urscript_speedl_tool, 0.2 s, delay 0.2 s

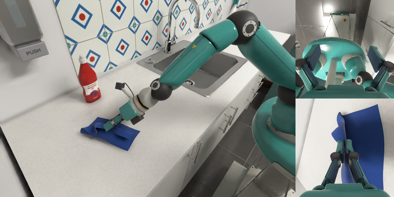R -142 465 403, -78 62 -11, 31 53 79, 3. L 406 267 173, 0 100 0, -72 0 70, 96. Camera 519, 0 64 77, 100 1 0

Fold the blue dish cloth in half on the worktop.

speedl(in_tool([0.000, 0.012, 0.004, 0.00, 0.00, 0.00]), a=5) # right
rq_move(241) # right
speedl(in_tool([0.000, 0.000, 0.000, 0.00, 0.00, 0.00]), a=5) # left
rq_move(0) # left
